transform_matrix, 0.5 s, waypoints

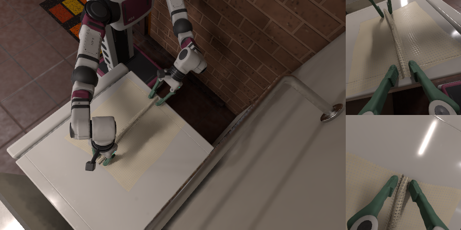R 509 -558 868, 6 -31 -95, -98 -18 -1, 27. L 480 -254 870, -2 -77 -64, -100 2 0, 26. Camera 695 -533 1669, -14 33 -93, 72 68 13
right matrix: 0.165 -0.984 0.060 0.509 -0.934 -0.176 -0.310 -0.558 0.316 -0.005 -0.949 0.868; gripper: 0.027
left matrix: -0.019 -1.000 -0.016 0.480 -0.640 0.024 -0.768 -0.254 0.769 -0.004 -0.640 0.870; gripper: 0.026

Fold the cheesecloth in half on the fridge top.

right matrix: 0.166 -0.985 0.056 0.511 -0.936 -0.175 -0.306 -0.560 0.311 -0.001 -0.950 0.863; gripper: 0.021
left matrix: -0.018 -1.000 -0.016 0.482 -0.647 0.024 -0.762 -0.254 0.762 -0.003 -0.647 0.866; gripper: 0.022
